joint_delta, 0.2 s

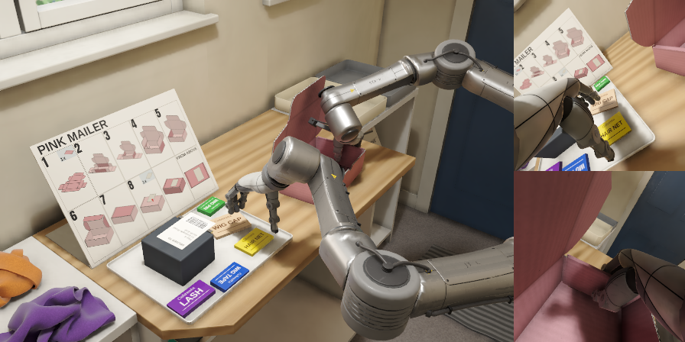R joints 105 31 -103 68 -98 102 -35, 701 -140 829, 20 -12 -97, 0 -99 13, 3, tips 17 41 132, 26 60 135, 6 61 135, -12 62 131. L joints 71 73 -62 111 66 -65 51, 702 303 882, 2 -1 -100, -99 13 -2, 99, tips 9 6 134, 25 -109 135, 7 -109 136, -11 -109 132. Torso joints 511. Base. Camera 169 1100 1591, 48 -71 -52, -83 -56 0

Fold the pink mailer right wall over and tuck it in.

R498493500488498497496497t505533483i495479490m500488494r500494498 L494499497501476489537499t500500500m500500500r500500500 B500500500
